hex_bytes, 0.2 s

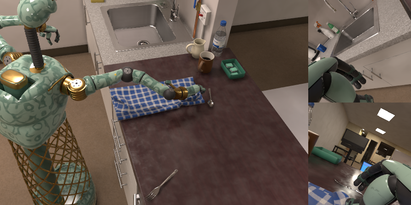R 276 1128 1170, 40 78 48, 86 -50 10, 25, tips 13 21 104, 18 58 105, 4 58 105. L -480 1070 1459, 0 100 0, -62 0 -78, 22, tips 13 -22 105, 18 -57 106, 4 -57 106. Camera 1173, 4 72 69, 100 -5 0

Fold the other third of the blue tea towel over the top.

80B85571C8267EC7DFA158008008008008008008008008008038027FE800800800B88800800800800800800800800800
